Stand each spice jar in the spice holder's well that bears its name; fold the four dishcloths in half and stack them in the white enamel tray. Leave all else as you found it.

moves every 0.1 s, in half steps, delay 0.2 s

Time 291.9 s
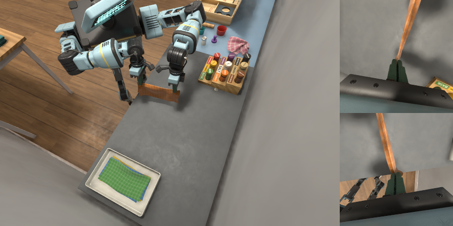C563 R449688389495597478477477405002e375644392 L497688377494598479524522595002e525636462

R499494490 L499494496
hold
hold
hold
hold
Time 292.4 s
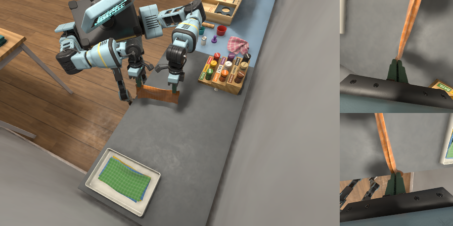C563 R448686386495597475480474406002e375643392 L496687375495597476521525595002e524635462

hold
hold
hold
hold
hold
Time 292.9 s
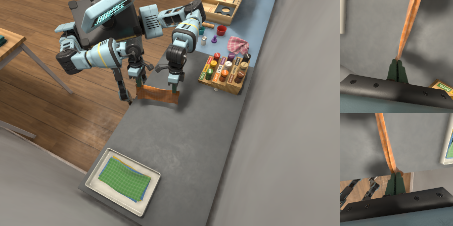C563 R448686386495597475480474406002e375643392 L496687375495597476521525594002e524635462

hold
hold
hold
hold
hold
